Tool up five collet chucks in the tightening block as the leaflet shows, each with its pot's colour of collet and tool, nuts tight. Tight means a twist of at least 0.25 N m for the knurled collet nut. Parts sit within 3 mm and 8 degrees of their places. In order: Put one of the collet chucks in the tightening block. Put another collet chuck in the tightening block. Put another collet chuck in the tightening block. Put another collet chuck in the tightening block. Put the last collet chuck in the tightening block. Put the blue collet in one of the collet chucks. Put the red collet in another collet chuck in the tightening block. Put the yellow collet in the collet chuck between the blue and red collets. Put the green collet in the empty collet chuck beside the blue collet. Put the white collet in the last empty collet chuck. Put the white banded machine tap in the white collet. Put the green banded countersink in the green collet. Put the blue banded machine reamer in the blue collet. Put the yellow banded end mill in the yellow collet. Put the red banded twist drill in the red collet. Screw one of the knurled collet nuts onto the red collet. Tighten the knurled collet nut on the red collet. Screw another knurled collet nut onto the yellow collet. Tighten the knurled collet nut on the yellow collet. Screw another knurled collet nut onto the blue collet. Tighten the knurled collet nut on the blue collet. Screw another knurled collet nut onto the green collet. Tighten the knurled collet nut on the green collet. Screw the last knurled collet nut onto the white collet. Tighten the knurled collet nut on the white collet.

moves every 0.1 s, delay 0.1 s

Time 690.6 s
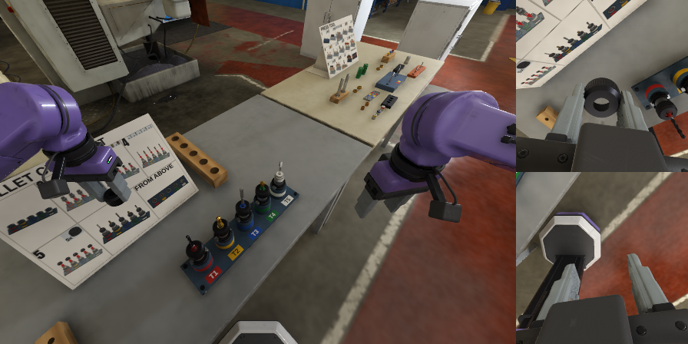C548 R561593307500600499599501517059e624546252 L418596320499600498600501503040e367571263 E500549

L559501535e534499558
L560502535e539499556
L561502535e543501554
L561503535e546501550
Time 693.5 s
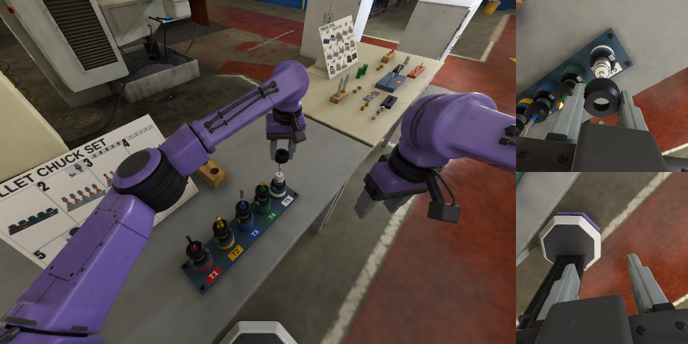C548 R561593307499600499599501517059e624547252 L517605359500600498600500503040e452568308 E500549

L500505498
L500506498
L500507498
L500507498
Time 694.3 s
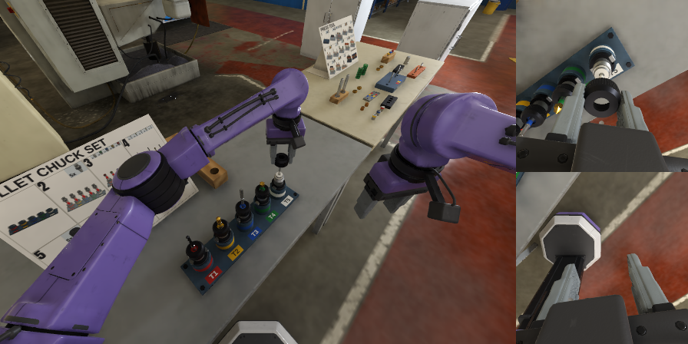C548 R561593307499600499599501517059e624547252 L517608359500600498600500503040e451570308 E500549

L500508499
L500508499
L500507499
L500507500
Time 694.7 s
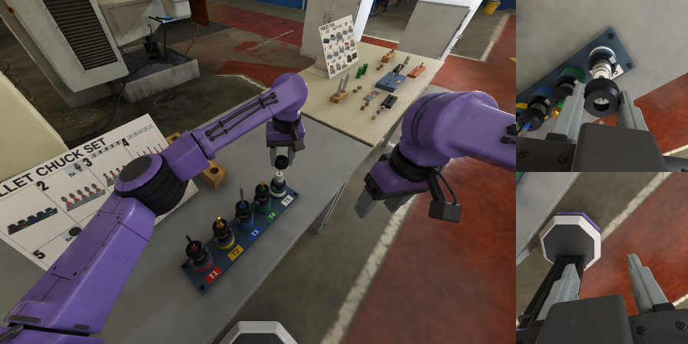C548 R561593307499600499599501517059e624547252 L517611359500600498600500503040e451572308 E500549

L500507500
L500508500
L500508500
L500508499
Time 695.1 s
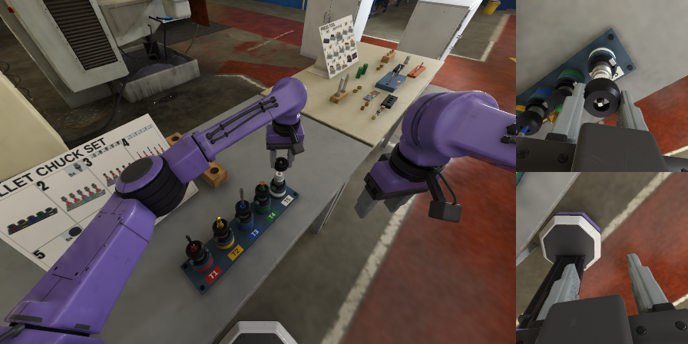C548 R561593307499600499599501517059e624547252 L517613359500600498600500503040e451573308 E500549

L500507499
L499507500
L499507500
L499508500
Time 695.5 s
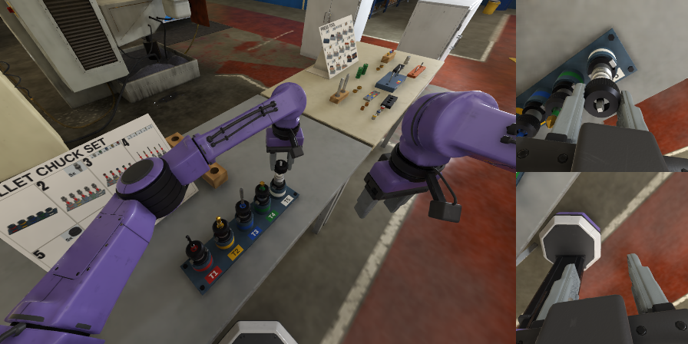C548 R561593307499600499599501517059e624547252 L517615359500600498600500503040e450574309 E500549

L500508499
L500507500
L500507500
L499507500
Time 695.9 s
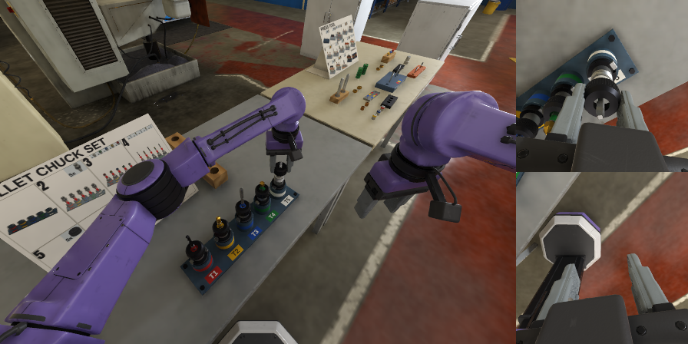C548 R561593307499600499599501517059e624547252 L517618359500600498600500503040e450575309 E500549

L500508500
L499507500
L500507499e500507500
L500507499
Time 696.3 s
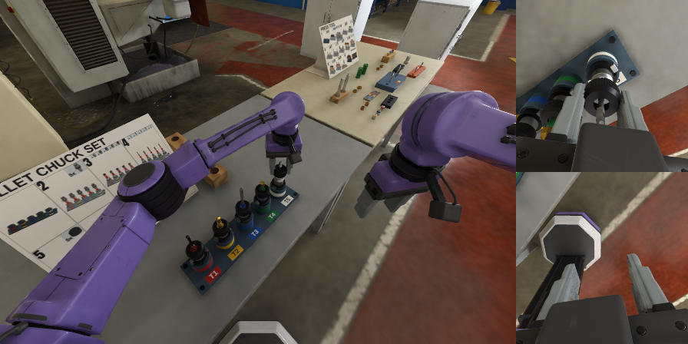C548 R561593307499600499599501517059e624546252 L517620359499600498600501503040e450576309 E500549

L500507499
hold
hold
hold
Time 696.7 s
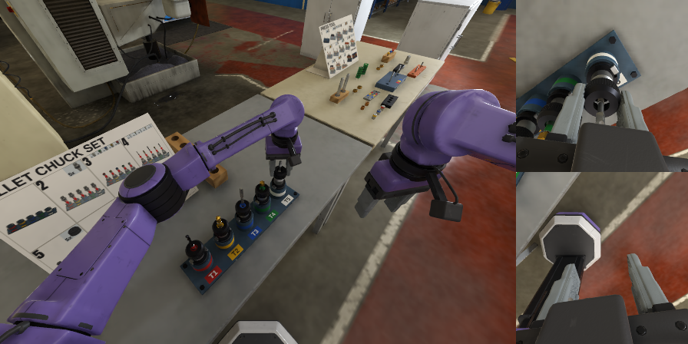C548 R561592307499600499599501517059e624546252 L517622358500600498600500503040e449578309 E500549

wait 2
L500500500
hold
L499501501
hold
L499502500
L500502500
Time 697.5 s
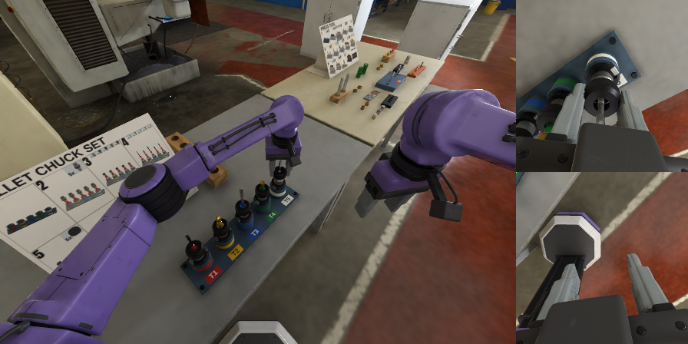C548 R561592307499600499599501517059e624546252 L517623359500600498600500503040e449578309 E500549

L500503500
L500503500
L500503500
L500503500
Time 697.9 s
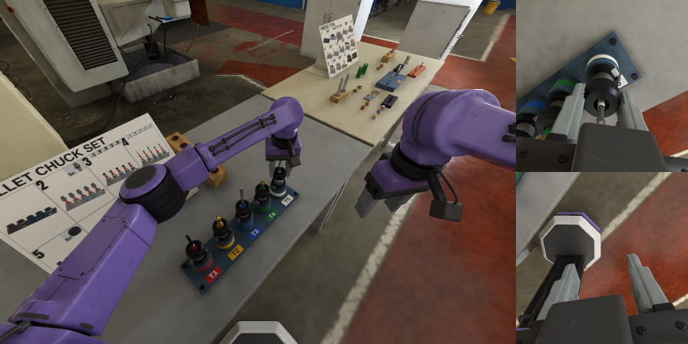C548 R561592307499600499599501517059e624546252 L517624359500600498600500503040e449579309 E500549

L500503500
L500503500
L500503500
L500503500
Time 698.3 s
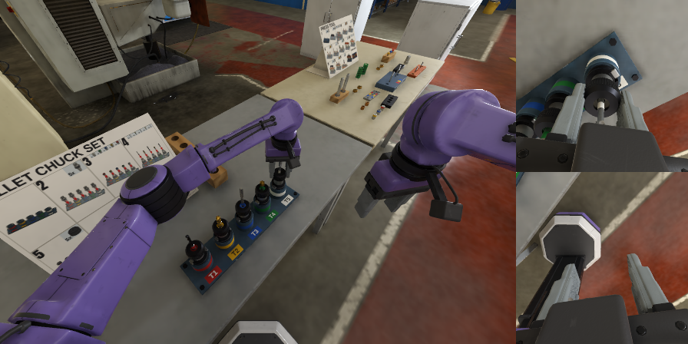C548 R561592307499600499599501517059e624546252 L517625359499600498600501503040e449579309 E500549

L500504500
hold
L500500500
hold
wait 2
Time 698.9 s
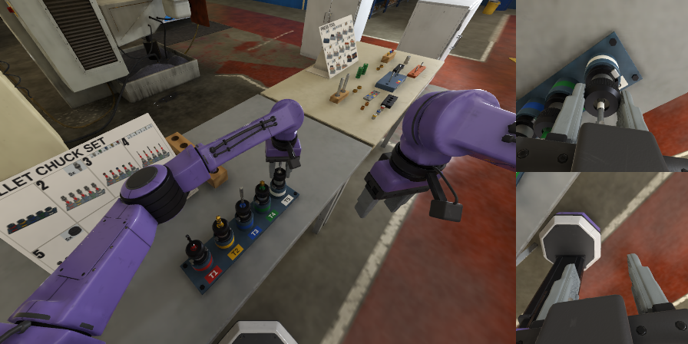C548 R561592307499600499599501517059e624546252 L517625359499600498600501503040e449579309 E500549

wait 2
Le501495500
Le497486501
Re499498500 Le497477501
Le498470501
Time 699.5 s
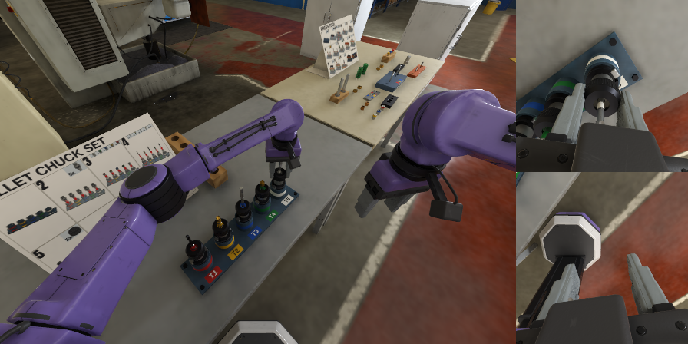C548 R561592307499600499599501517059e624546252 L517625359499600498600501503040e449578309 E500549

Le499469500
Le500469498
Le502471497
hold
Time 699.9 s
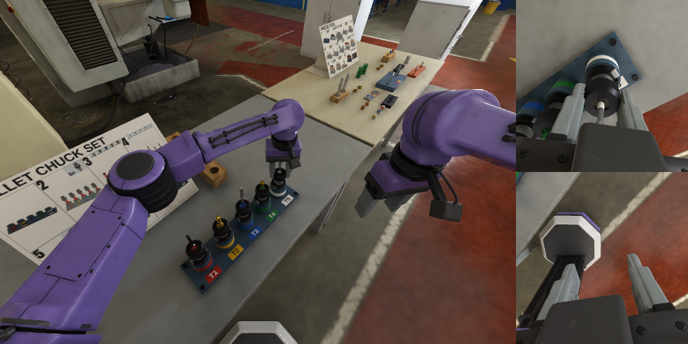C548 R561592307499600499599501517059e624546252 L517625359499600498600501503040e449569309 E500549

hold
hold
hold
hold
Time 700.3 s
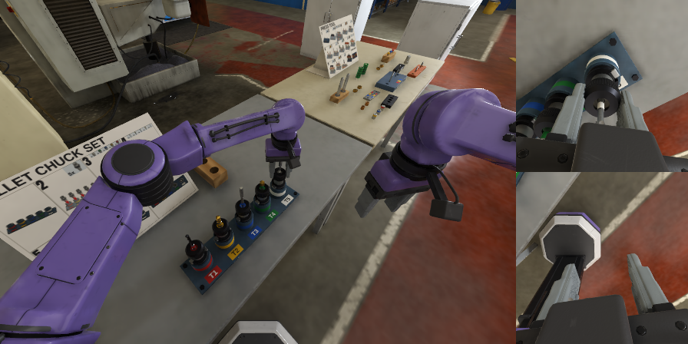C548 R561592307499600499599501517059e624546252 L517624359499600498600501503040e449564308 E500549

L500500500500500500506
hold
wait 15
L500500500500501500500
L500500500500507500500
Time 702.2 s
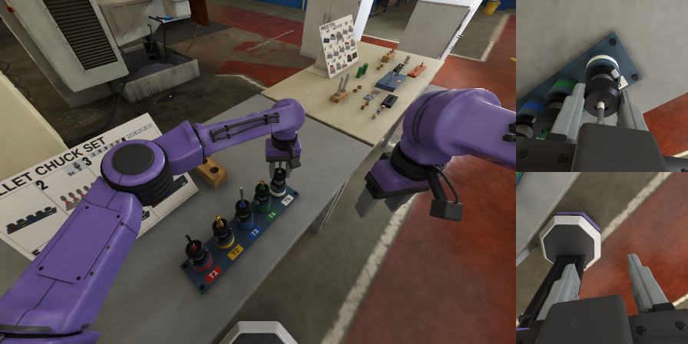C548 R561592307499600499599501517059e624546252 L517624359499600498600501503041e449564308 E500549

L500500500500514500500
L500500500500519500500
L500500500500521500500
L500500500500521500500
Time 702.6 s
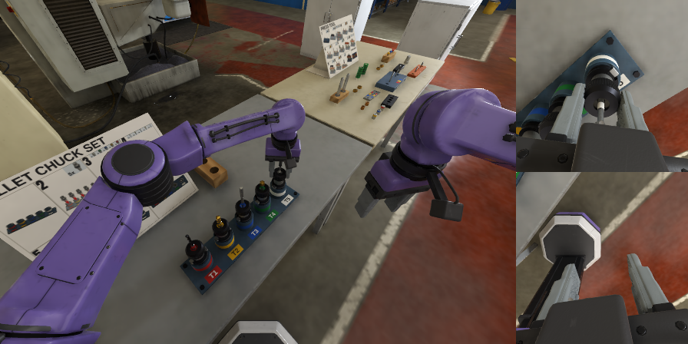C548 R561592307499600499599501517059e624546252 L517624359499600498599501489041e449564308 E500549

L500500500500521500500
L500500500500522500500
L500500500499522500500
L500500500499522500500
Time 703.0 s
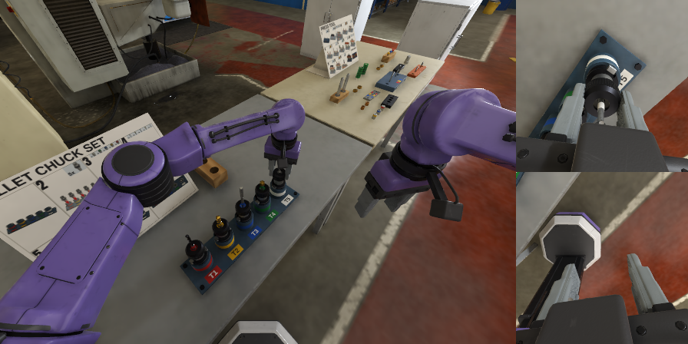C548 R561592307499600499599501517059e624546252 L517624359499600499594501467041e449565308 E500549

L500500500500522500500
L500500500500522500500
L500500500500521500500
L500500500500521500500
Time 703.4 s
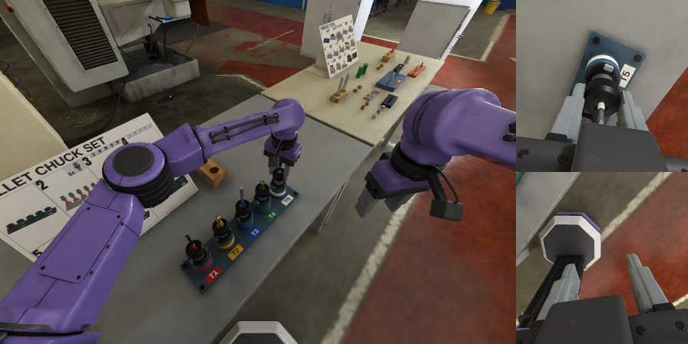C548 R561592307499600499599501517059e624546252 L517624359499600499584501445041e449565308 E500549

L500500500500521500500
L500500500500522500500
L500500500499522500500
L500500500499522500500
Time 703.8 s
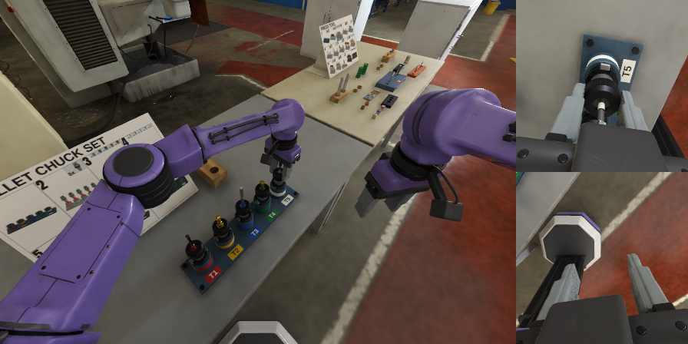C548 R561592307499600499599501517059e624546252 L517624359498600499569501428041e449566309 E500549

L500500500500520500500
L500500500500514500500
hold
hold
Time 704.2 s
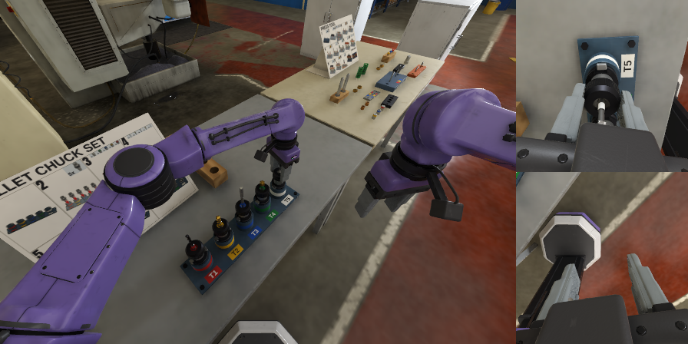C548 R561592307499600499599501517059e624546252 L517624358498600499555501416041e449567309 E500549

hold
hold
L500500500500505500500
L500500500500519500500
L500500500500535500500
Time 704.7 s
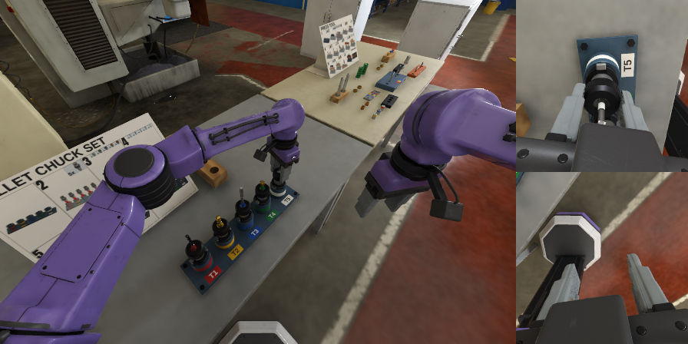C548 R561592307499600499599501517059e624546252 L517624358498600499552501415041e449567309 E500549

L500500500500547500500
L500500500500552500500
L500500500500553500500
L500500500500554500500
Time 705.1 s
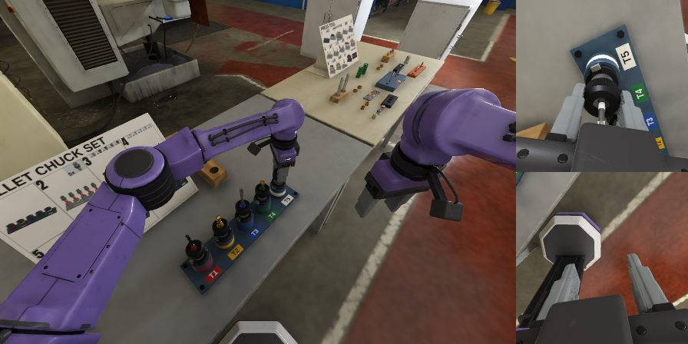C548 R561592307499600499599501517059e624546252 L517624358498600500513501401041e449568309 E500549

L500500500500554500500
L500500500500554500500
L500500500500554500500
L500500500500555501500
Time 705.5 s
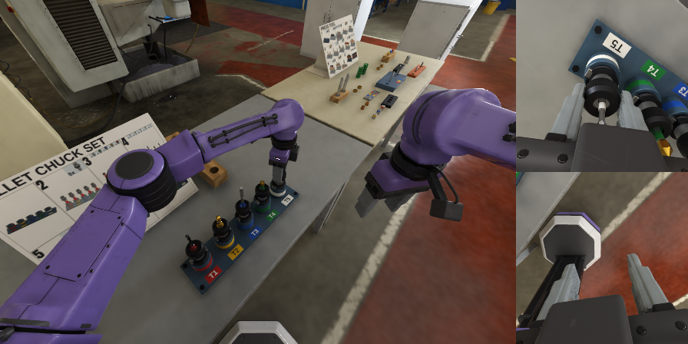C548 R561592307499600499599501517059e624546252 L517625358499600501457501410041e448570309 E500549

L500500500500555501500
L500500500500554500500
L500500500500554500500
L500500500500554500500
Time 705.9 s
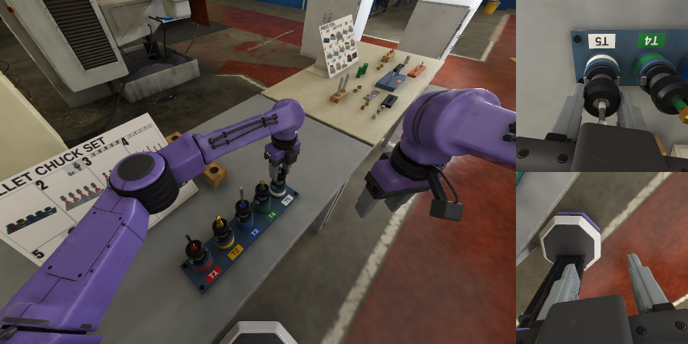C548 R561592307499600499599501517059e624546252 L517625358499600502414500448041e449571309 E500549

L500500500500554500500
L500500500500554500500
L500500500500554500500
L500500500500555500500
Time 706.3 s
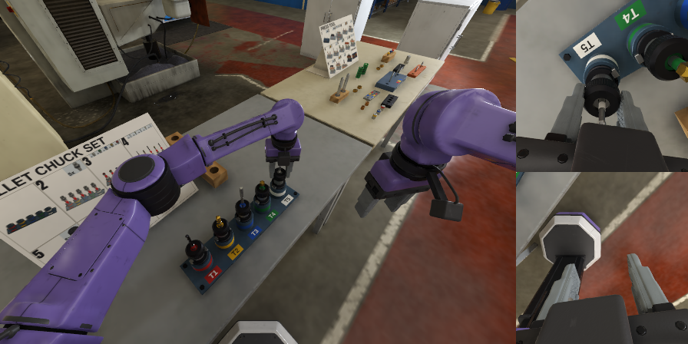C548 R561592307499600499599501517059e624546252 L516625358501600502400501503041e449573309 E500549

L500500500500555500500
L500500500500555500500
L500500500500554500500
L500500500500554500500
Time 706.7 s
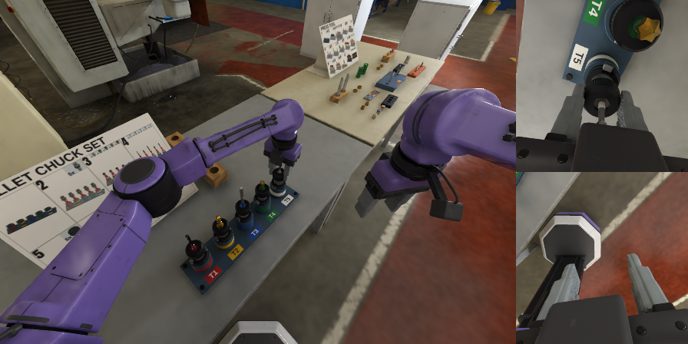C548 R561592307499600499599501517059e624546252 L516625358501600501419501558041e449574309 E500549

L500500500500554500500
L500500500500549500500
L500500500500535500500
hold
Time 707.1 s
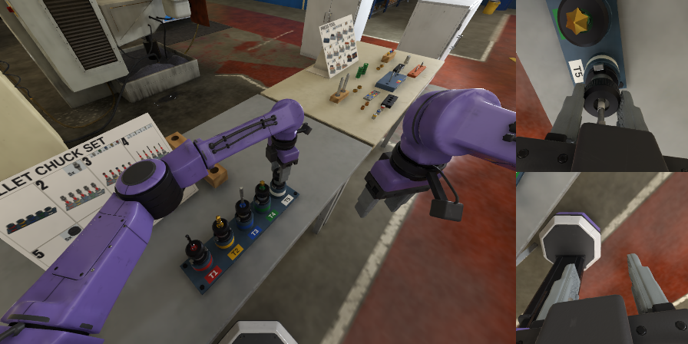C548 R561592307499600499599501517059e624546252 L516625358502600500463501593041e449575309 E500549

hold
hold
hold
hold
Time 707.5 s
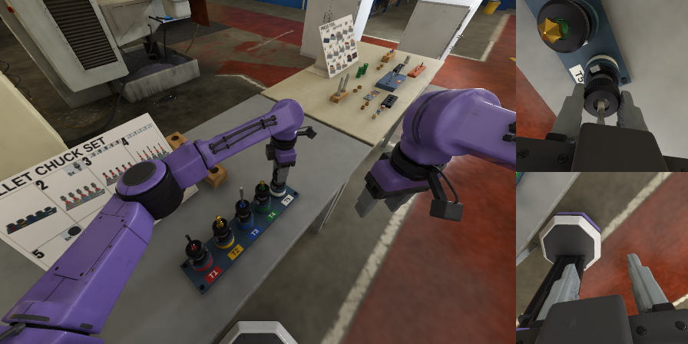C548 R561592307499600499599501517059e624546252 L516625358502600500479501598041e449576309 E500549

L500500500500500500521
hold
hold
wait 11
L500500500500496500500
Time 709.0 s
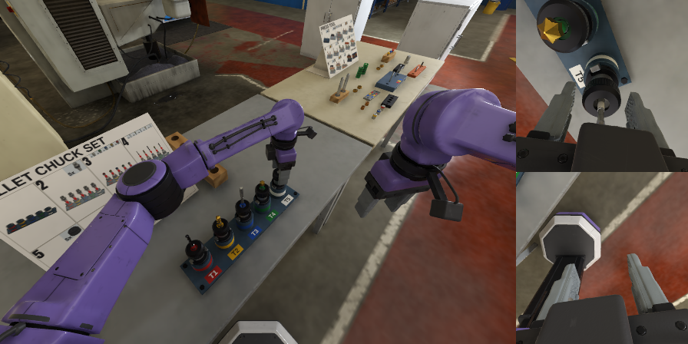C548 R561592307499600499599501517059e624546252 L516625358502600500479501598062e449576309 E500549

L500500500500485500500
L500500500500472500500
L500500500500463500500
L499499500500458500500
